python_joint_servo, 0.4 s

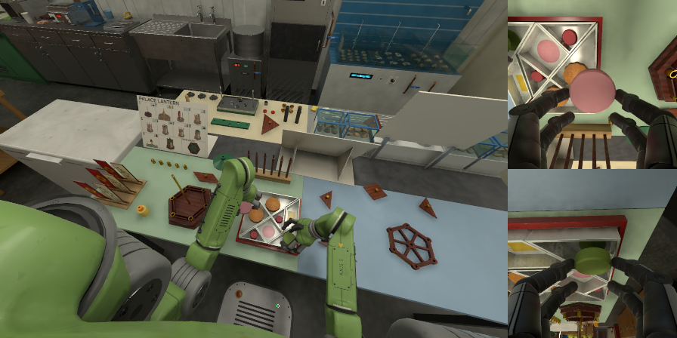R joints -4 -33 41 95 165 126 -36, 352 -59 919, -1 48 -88, -100 -2 0, 47, tips 18 -30 147, 18 33 147, -18 29 146, -18 -29 146. L joints -13 -31 60 92 120 145 44, 423 129 1010, 17 0 -99, 0 100 0, 56, tips 18 36 146, 18 -37 147, -18 -33 146, -18 33 146. Torso joints 818. Base. Camera 105 18 1657, 59 15 -79, 24 -97 0
right.servo_j([-0.062, -0.577, 0.724, 1.664, 2.881, 2.194, -0.621])
right.gripper.move(0.047)
right.move_thumb(0.018, -0.030, 0.147)
right.move_index(0.018, 0.033, 0.147)
right.move_middle(-0.018, 0.029, 0.146)
right.move_ring(-0.018, -0.029, 0.146)
left.servo_j([-0.221, -0.541, 1.046, 1.613, 2.091, 2.538, 0.761])
left.gripper.move(0.056)
left.move_thumb(0.018, 0.036, 0.146)
left.move_index(0.018, -0.037, 0.147)
left.move_middle(-0.018, -0.033, 0.146)
left.move_ring(-0.018, 0.033, 0.146)
torso.move(0.818)
base.move(0.000, 0.000, 0.000)

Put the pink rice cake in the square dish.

right.servo_j([-0.069, -0.544, 0.668, 1.692, 2.881, 2.193, -0.613])
right.gripper.move(0.044)
right.move_thumb(0.018, -0.029, 0.146)
right.move_index(0.018, 0.032, 0.146)
left.servo_j([-0.221, -0.541, 1.047, 1.612, 2.090, 2.539, 0.760])
left.gripper.move(0.041)
left.move_thumb(0.018, 0.033, 0.146)
left.move_index(0.018, -0.033, 0.146)
left.move_middle(-0.018, -0.032, 0.146)
